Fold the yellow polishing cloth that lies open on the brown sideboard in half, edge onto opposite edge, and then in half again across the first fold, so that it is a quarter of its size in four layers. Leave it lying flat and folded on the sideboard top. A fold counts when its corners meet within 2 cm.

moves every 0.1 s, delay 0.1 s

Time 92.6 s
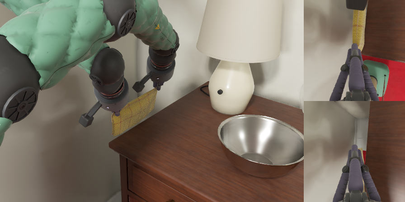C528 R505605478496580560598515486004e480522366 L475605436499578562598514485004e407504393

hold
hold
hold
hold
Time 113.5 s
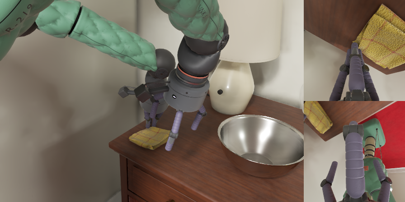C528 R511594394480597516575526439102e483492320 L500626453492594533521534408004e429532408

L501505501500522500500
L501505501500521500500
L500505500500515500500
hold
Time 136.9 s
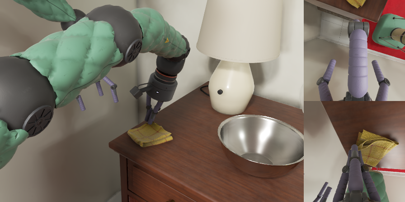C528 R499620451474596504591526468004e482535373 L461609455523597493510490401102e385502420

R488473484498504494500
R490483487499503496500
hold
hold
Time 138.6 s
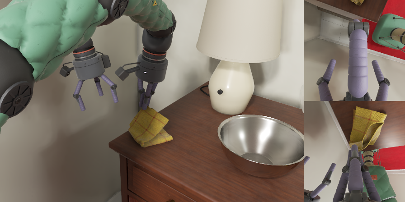C528 R494601443485599503590515458004e477511361 L461609455523597493510490401102e385502420

R492456475498508495500
R490459472498508495500
R488461469498508495500
R488465465498507495500
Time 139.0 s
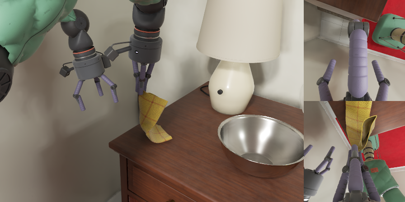C528 R492585435492600502586508450004e472499351 L461609455523597493510490401102e385502420

R487467462498507495500
R486472459498507495500
R484476457498507496500
R483484455498505497500
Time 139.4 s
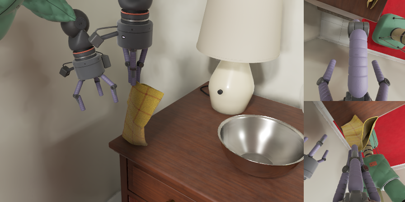C528 R487574422498600501582502442004e468488337 L461609455523597493510490401102e385502420

R483492454
R485506457
R487519462
R492527473
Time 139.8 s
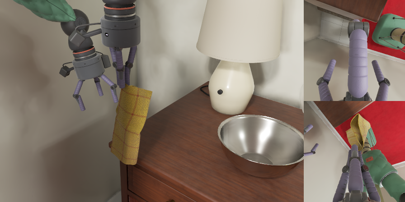C528 R482572406501600500580500440004e465483324 L461609455523597493510490401102e385502421

R495527484
R498519492
hold
hold
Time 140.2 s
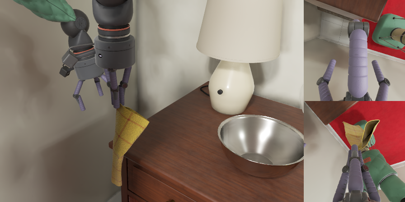C528 R481581401500600500580500440004e466484323 L461609455523597493510490401102e385502421

hold
hold
hold
hold
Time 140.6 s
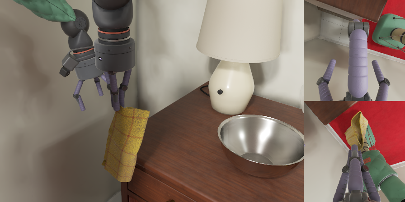C528 R481581401500600500580500440004e466483323 L461609455523597493510490401102e385502420

hold
hold
hold
hold
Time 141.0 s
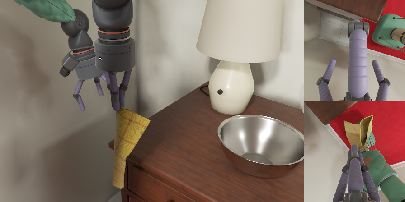C528 R481581401500600500580500440004e466483323 L461609455523597493510490401102e385502420

hold
hold
hold
hold
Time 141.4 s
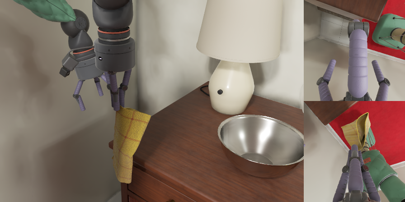C528 R481581401500600500580500440004e466483323 L461609455523597493510490401102e385502420

hold
hold
hold
hold
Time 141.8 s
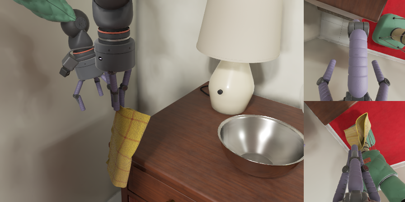C528 R481581401500600500580500440004e466483323 L461609455523597493510490401102e385502420

hold
hold
hold
hold
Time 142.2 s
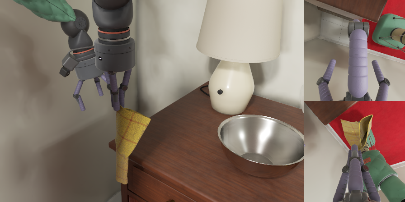C528 R481581401500600500580500440004e466483323 L461609455523597493510490401102e385502420

hold
hold
hold
hold
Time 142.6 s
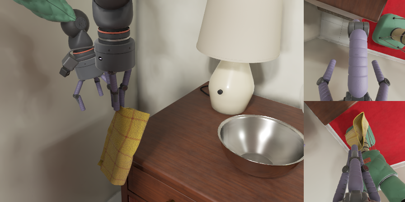C528 R481581401500600500580500440004e466483323 L461609455523597493510490401102e385502420

hold
hold
hold
hold
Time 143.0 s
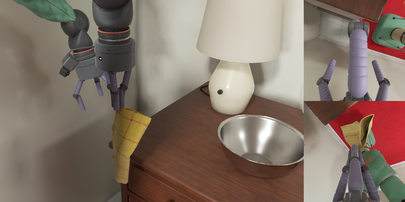C528 R481581401500600500580500440004e466483323 L461609455523597493510490401102e385502420

hold
hold
hold
hold
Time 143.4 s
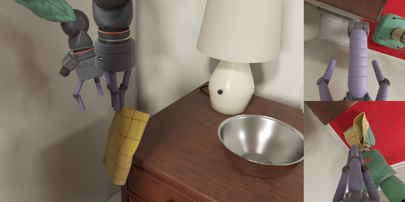C528 R481581401500600500580500440004e466483323 L461609455523597493510490401102e385502420

hold
hold
hold
hold
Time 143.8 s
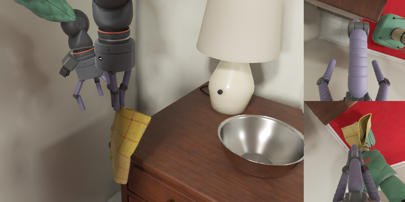C528 R481581401500600500580500440004e466483323 L461609455523597493510490401102e385502420

hold
hold
hold
hold
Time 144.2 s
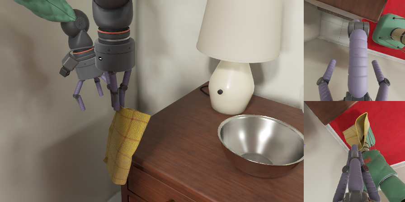C528 R481581401500600500580500440004e466483323 L461609455523597493510490401102e385502420

hold
hold
hold
hold
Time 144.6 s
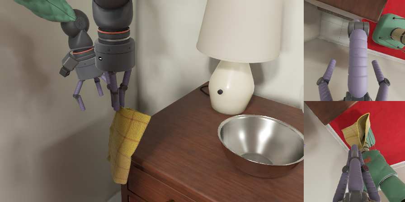C528 R481581401500600500580500440004e466483323 L461609455523597493510490401102e385502420

hold
hold
hold
hold
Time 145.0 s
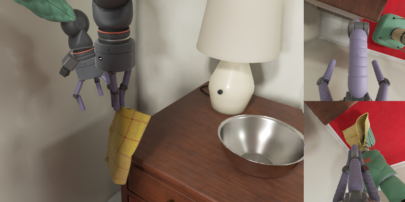C528 R481581401500600500580500440004e466483323 L461609455523597493510490401102e385502420

hold
hold
hold
hold
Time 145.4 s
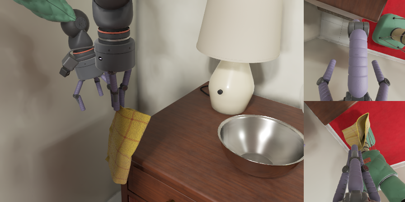C528 R481581401500600500580500440004e466483323 L461609455523597493510490401102e385502420

hold
hold
hold
hold
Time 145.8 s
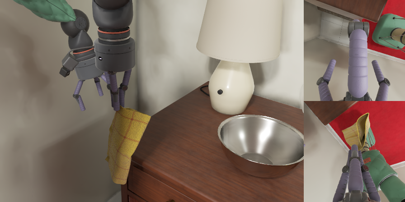C528 R481581401500600500580500440004e466483323 L461609455523597493510490401102e385502420

hold
hold
hold
hold
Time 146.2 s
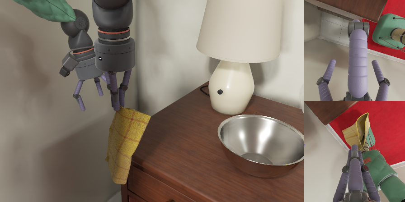C528 R481581401500600500580500440004e466483323 L461609455523597493510490401102e385502420

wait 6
R503515503
R507530508
R510541513
R512542517
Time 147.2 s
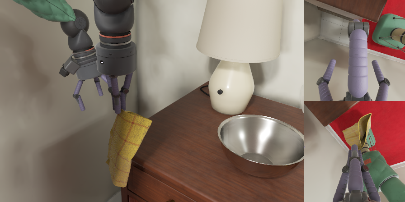C528 R482587402500600499580500440004e468487328 L461609455523597493510490401102e385502420

R512539520
R513537523
R514534526501498499500
R515533529502495499500
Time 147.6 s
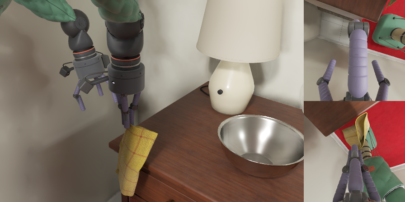C528 R487600410500600499580500440004e473494339 L461609455523597493510490401102e385502420

R515530531503492498500
R516528532503491498500
R516525534503490497500
R516522536504489497500
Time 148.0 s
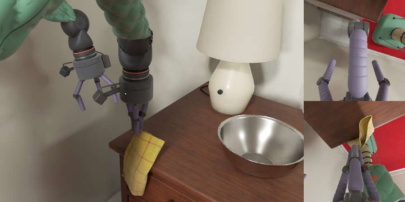C528 R491609420501600501584500446004e475501347 L461609455523597493510490401102e385502420

R516520538504488497500
R516518539504489498500
R516517540504489498500
R516515540504489497500
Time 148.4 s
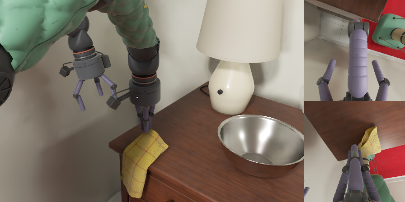C528 R497616433503600505591499458004e477510357 L461609455523597493510490401102e385502420

R516514541504489497500
R515513541504489497500
R515511542504489497500
R515510542504488497500
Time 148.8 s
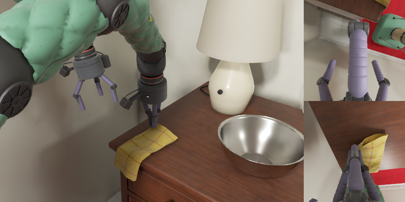C528 R502622447505599509595498470004e478521367 L461609455523597493510490401102e385502420

R514508541503489498500
R513507539503489498500
R510506533503491498500
R508504525503493498500
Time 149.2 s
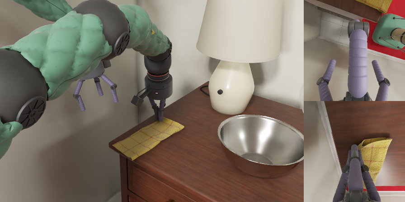C528 R508625464505599514599497484004e476538378 L461609455523597493510490401102e385502420

R505502515
hold
R500501501
hold
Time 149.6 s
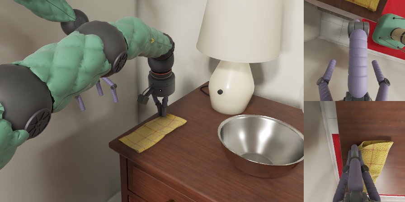C528 R510625469506599516599496489004e476543380 L461609455523597493510490401102e385502420

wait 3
R499501499500500500510
R499501500500500500509
R499500502502501500500
R499499504503502499500
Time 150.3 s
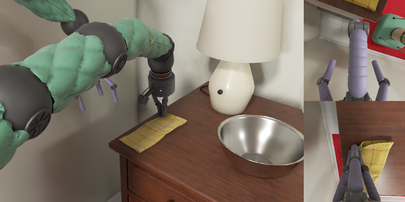C528 R510626470506598516599496489010e475544381 L461609455523597493510490401102e385502420

R500498507505503499500
R501499510506504498500
R503499512
R503497511503502500500 L501501499500499501460
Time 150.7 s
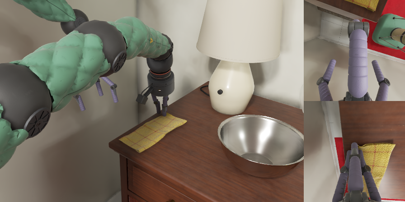C528 R510625473509597522599495484013e475543381 L461609455523597493510490401102e385502420

R503488502501505506500 L511502501500494503460
R503480490501509511528 L522503503501487505460
R504476478502513515500 L531504504501482506500
R504480470502514517500 L533505502501480507460
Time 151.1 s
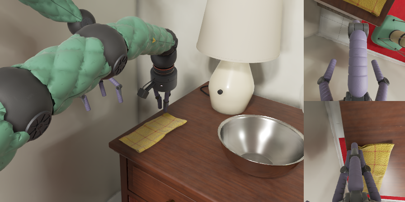C528 R511620472501597523597505476013e477542379 L467610456519598495522491403087e391505421

R503486465501514518500 L533506501500480507460
R502490463501513518500 L533507500500480507473
R500495462501513518500 L533509499500480507500
R499497461501513518500 L532511497501480507500
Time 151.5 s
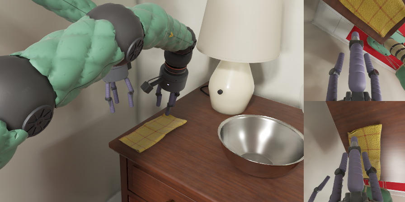C528 R512616460484595525588525460041e485532369 L479612457511599499546494411041e404512420

R497500461501514518500 L531512495501480507500
R494503462501514517500 L530513494501480507500
R489507465501514517500 L529515492500480507500
R485509470501512516500 L527514491500481506500
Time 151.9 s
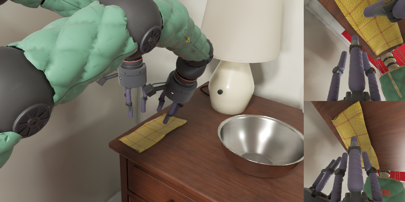C528 R511616447470590531573543447041e491525358 L490616455502600501566499425041e416523418

R487507481501508512500 L518511493500487504500
R492503490500504506500
hold
L499501500500500500500
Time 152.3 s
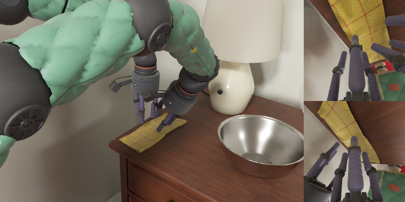C528 R508618442463587534564550442041e493523354 L495619454498600500574502433041e422529417

hold
R499501500
hold
hold
L498500500
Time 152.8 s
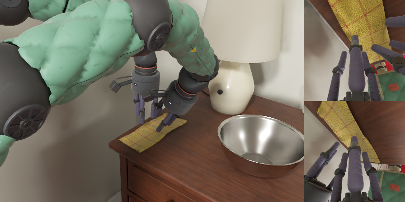C528 R508618442463587533565550442041e493524355 L495619454498600500574502433041e422529417

R498501500
hold
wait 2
R499502500 L499501500
R498508501 L498508500
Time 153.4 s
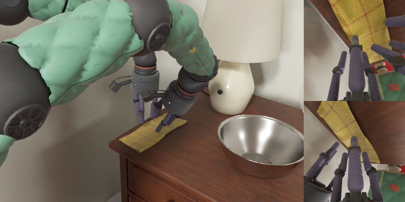C528 R508618442463587533565550442041e493524355 L494619454498600500574502433041e422529417

R498516501 L497516500
R498519501 L497520500
R498518501 L497518500
R498513501 L498514500501500499500
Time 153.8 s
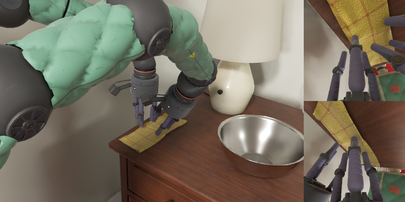C528 R507623443463587533565550442041e493527356 L494624454498600500574502433041e422532417

R498511500 L498512500
R499509500 L498510500
R498510499 L499509500
R498509499 L499510499
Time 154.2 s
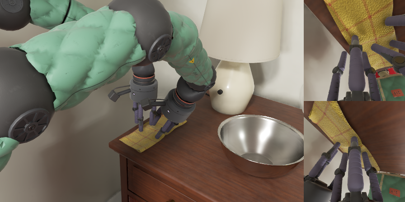C528 R507625443463587534565550442041e494528357 L494627454499600501574502433041e422532418

R498508499500500500491 L499509499500500501490
R499507499 L500509499
R499507499500500501483 L500508498500500501482
R499507498 L501508497
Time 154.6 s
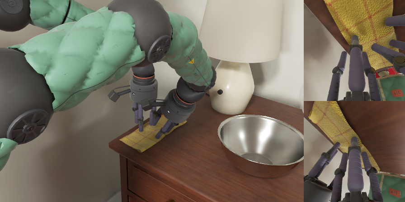C528 R508625443463587534565550442036e494529357 L494627454499600501574502433041e423533418

R498506498500500500486 L501508496500500500475
R498506497 L500508495
R499505498500500500492 L500507495500500501491
R499506498 L500507495
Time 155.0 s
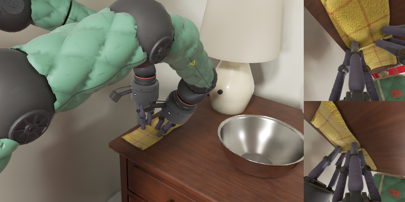C528 R508626443463586534564550442013e494529356 L495627454499600501574501433014e423533417

R500505498 L501507496500500501495
R499506498499500500495 L501508495500500500495
R499507498
R499506498 L500508496
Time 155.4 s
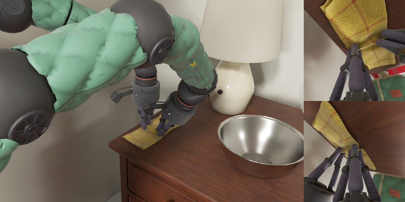C528 R508626442463586534564551442005e494529356 L495627453499600501574502433007e424533417

hold
hold
R499498498 L499499497
R499489498 L499490497
R499478498 L499479497
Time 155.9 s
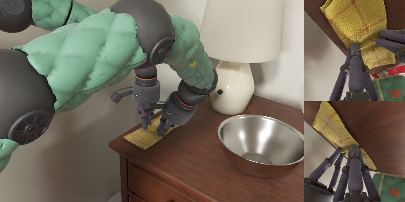C528 R508625442463586534564550442004e494528356 L496627452498600501574502433007e424533417

R499468499 L499468498
R498460499 L498460499
R499456500501500499500 L499457500
R500458501504500497500 L501458501503500497500
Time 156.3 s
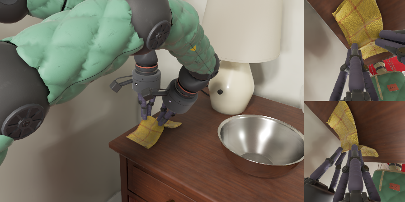C528 R508613442463587534564550442004e492521353 L496614452499600501574502433007e422526415

R502463502508500494500 L502463502507500494500
R504473505512499490500 L504473505512500490500
R506481507515500487500 L506482508515500487500
R508490510516500486500 L508490510516500486500
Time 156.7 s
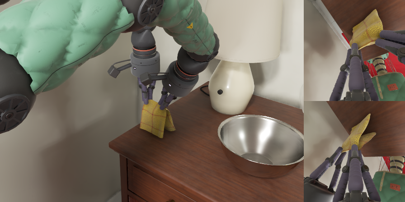C528 R509602444471585544569550448004e489512348 L497603454508599513574503433006e416516412

R509494511517500485500 L509494511517500485500
R511498512517500485500 L510497512517500485500
R512499512517500485500 L511499512517500485500
R513500513517500485500 L513500513517500485500
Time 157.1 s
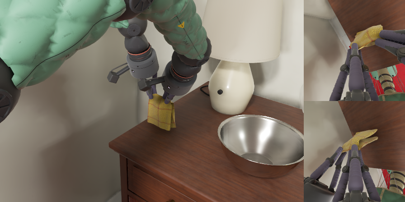C528 R513600448485578561578547459004e488509343 L501602458525591533575503434006e411510410

R513501513516500486500 L513501513516500486500
R509502509511501490500 L509501509511501490500
hold
hold
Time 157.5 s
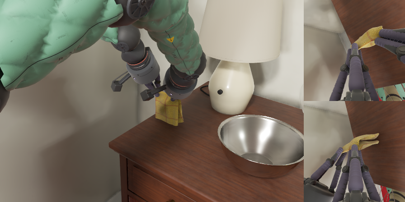C528 R517601452495569572583543465004e487511342 L505602462536582545575503434006e410511409

R499500499501500499500 L499500500501500499500
R499500499
hold
hold
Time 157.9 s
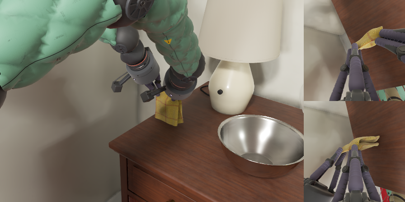C528 R517601452496569572584542465004e487511342 L505602462537581546575503434006e409511409

hold
hold
hold
hold
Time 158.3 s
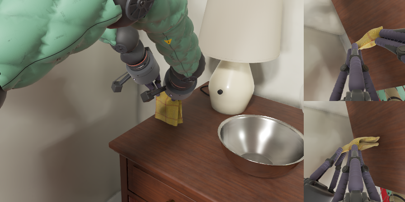C528 R517601452496569572584542465004e487511342 L505602462537581546575503434006e409511409

hold
hold
hold
hold
